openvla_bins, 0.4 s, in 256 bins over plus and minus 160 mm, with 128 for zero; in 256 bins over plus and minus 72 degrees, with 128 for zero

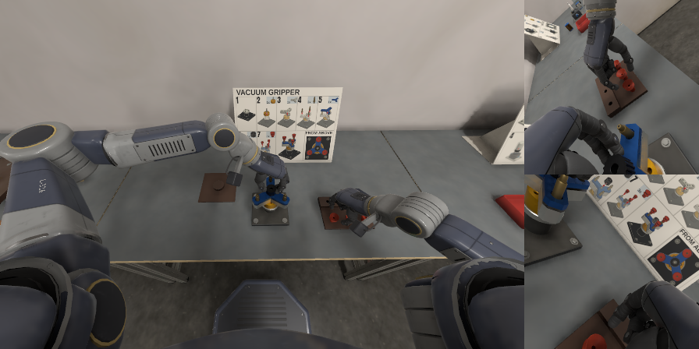R 244 126 563, 0 61 79, -39 -73 57, 27, tips 15 18 124, 15 76 126, 6 44 74, -10 40 66, -22 39 59. L 27 42 535, 0 61 79, -100 3 -2, 23, tips 15 -27 124, 25 -65 126, 6 -65 125, -10 -43 56, -22 -42 51. Base. Head 0 52. Camera 587, 0 -61 -79

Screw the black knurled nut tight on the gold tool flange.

128 128 128 128 128 128 71 128 128 128 128 128 128 128 128 128 128 128 128 128 128 128 129 128 129 128 167 179 21 128 130 129 128 127 128 128 128 129 128 128 128 128 128 128 128 128 128 128 128
